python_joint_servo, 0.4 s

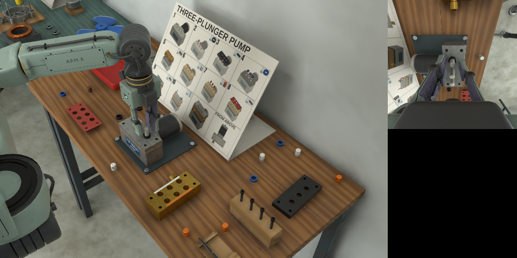R joints -91 101 77 118 -105 -96 57, 582 212 113, 0 0 -100, -100 -7 0, 29. Torso joints 618. Base. Camera 258 -492 826, 41 60 -69, 82 -57 -1
arm.servo_j([-1.592, 1.756, 1.343, 2.056, -1.841, -1.682, 1.002])
arm.gripper.move(0.029)
torso.move(0.618)
base.move(0.000, 0.000, 0.000)

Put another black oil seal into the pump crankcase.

arm.servo_j([-1.640, 1.764, 1.329, 1.912, -1.835, -1.727, 1.136])
arm.gripper.move(0.032)
